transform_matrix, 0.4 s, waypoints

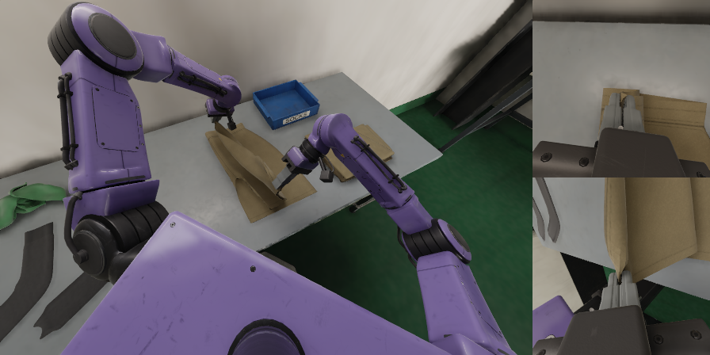R 351 104 960, -56 40 -72, 57 -44 -69, 4. L 549 485 903, 9 56 -83, 75 -59 -31, 6. Base. Head 26 60. Camera 110 29 1436, 45 22 -87, 43 -90 0
right matrix: 0.601 0.568 -0.563 0.351 0.799 -0.444 0.405 0.104 -0.020 -0.693 -0.721 0.960; gripper: 0.004
left matrix: 0.658 0.747 0.089 0.549 0.590 -0.586 0.556 0.485 0.468 -0.313 -0.827 0.903; gripper: 0.006
base: 0.000 0.000 0.000
head: 0.449 1.051

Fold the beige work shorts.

right matrix: 0.577 0.580 -0.575 0.304 0.814 -0.460 0.354 0.143 -0.059 -0.673 -0.737 1.008; gripper: 0.000
left matrix: 0.633 0.762 0.139 0.522 0.586 -0.588 0.558 0.503 0.506 -0.272 -0.818 0.925; gripper: 0.004
base: 0.000 0.000 -0.001
